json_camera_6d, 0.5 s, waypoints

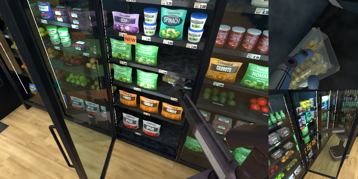R 423 -77 1566, 35 -34 87, 0 93 36, 73, tips 0 -8 150, 92 53 132, -16 9 108. Camera 999, -1 -77 -63
{"arm": {"position": [0.423, -0.077, 1.566], "rotation": [0.938, 0.128, -0.322, -0.002, 0.931, 0.364], "gripper": 0.073, "thumb": [0.000, -0.008, 0.150], "index": [0.092, 0.053, 0.132], "middle": [-0.016, 0.009, 0.108]}}

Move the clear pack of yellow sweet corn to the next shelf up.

{"arm": {"position": [0.418, -0.054, 1.542], "rotation": [0.929, 0.144, -0.340, -0.014, 0.934, 0.357], "gripper": 0.058, "thumb": [0.000, 0.000, 0.147], "index": [0.092, 0.053, 0.132], "middle": [-0.016, 0.009, 0.108]}}
